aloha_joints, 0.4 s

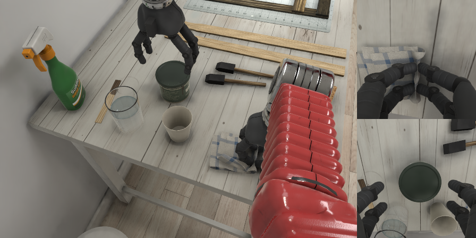R joints 103 11 -106 29 -74 88 16, 727 -217 123, 0 0 -100, -100 0 0, 97, tips 18 -57 147, 18 56 147, -18 57 147, -18 -57 147. L joints 102 -1 -109 89 -91 71 -86, 475 -98 14, 11 0 -99, -99 -6 -11, 0, tips 18 8 144, 18 -6 143, -18 -8 144, -18 7 143. Torso joints 331. Camera 495 198 561, 27 -50 -82, -93 -37 -8
[1.779, -0.013, -1.904, 1.548, -1.594, 1.241, -1.509, 0.00, 0.018, 0.008, 0.144, 0.018, -0.006, 0.143, -0.018, -0.008, 0.144, -0.018, 0.007, 0.143, 1.805, 0.192, -1.856, 0.501, -1.291, 1.537, 0.288, 0.77, 0.018, -0.057, 0.147, 0.018, 0.056, 0.147, -0.018, 0.057, 0.147, -0.018, -0.057, 0.147, 0.331]

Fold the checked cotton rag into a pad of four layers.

[1.817, -0.004, -1.873, 1.552, -1.565, 1.273, -1.524, 0.00, 0.018, -0.018, 0.127, 0.018, 0.030, 0.116, -0.018, 0.030, 0.115, -0.018, -0.030, 0.116, 1.805, 0.192, -1.856, 0.500, -1.291, 1.537, 0.287, 0.77, 0.018, -0.057, 0.147, 0.018, 0.057, 0.147, -0.018, 0.057, 0.147, -0.018, -0.057, 0.147, 0.331]
